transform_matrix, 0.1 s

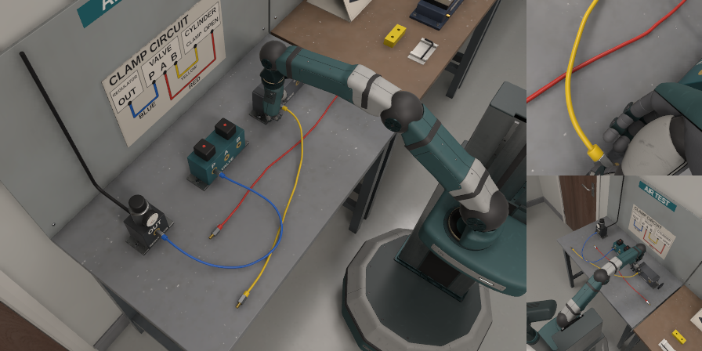R 66 -628 64, -59 -11 -80, 79 10 -60, 28, tips 15 25 124, 21 69 125, 4 68 126. Base. Camera 881 -73 1238, -42 -33 -85, -60 80 -1
matrix: -0.142 0.792 -0.594 0.066 0.990 0.098 -0.106 -0.628 -0.025 -0.603 -0.797 0.064; gripper: 0.028; thumb: 0.015 0.025 0.124; index: 0.021 0.069 0.125; middle: 0.004 0.068 0.126
base: 0.000 0.000 0.000

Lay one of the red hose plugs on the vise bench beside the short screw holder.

matrix: -0.093 0.798 -0.595 0.082 0.994 0.042 -0.099 -0.616 -0.054 -0.601 -0.798 0.091; thumb: 0.015 0.026 0.124; index: 0.021 0.068 0.125; middle: 0.004 0.069 0.126
